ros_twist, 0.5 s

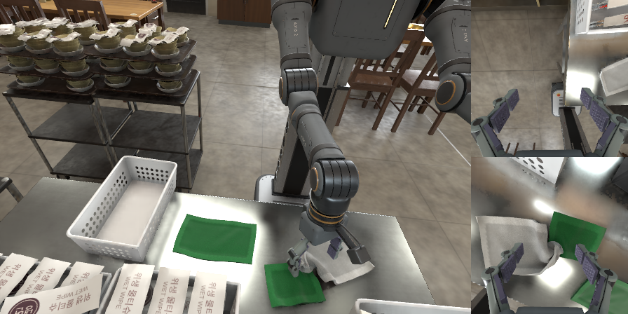R 649 -115 42, 15 8 -99, 48 -88 0, 93. L 641 217 168, 0 0 -100, 0 -100 0, 106. Camera 932 -289 570, -75 -4 -66, -10 99 6

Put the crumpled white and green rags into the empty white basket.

right_twist: {linear: {x: 0.001, y: 0.002, z: -0.047}, angular: {x: 0.00, y: 0.00, z: 0.00}}
right_gripper: {position: 0.090}
left_twist: {linear: {x: 0.000, y: 0.000, z: 0.000}, angular: {x: 0.00, y: 0.00, z: 0.00}}
left_gripper: {position: 0.106}
